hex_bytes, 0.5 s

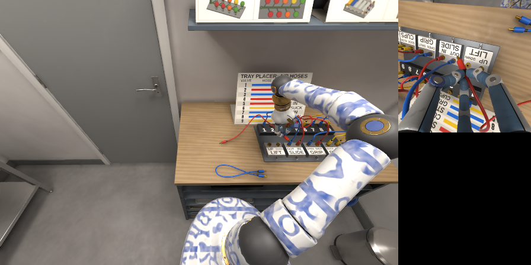R 395 577 485, 35 93 -13, -88 37 31, 5, tips 0 -8 148, 10 6 148, -10 5 148. Base. Head 0 50. Camera 737, 0 77 64, 100 0 0

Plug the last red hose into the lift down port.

800800800800800800FBE8007AB7E6800800800800800800800800800800800
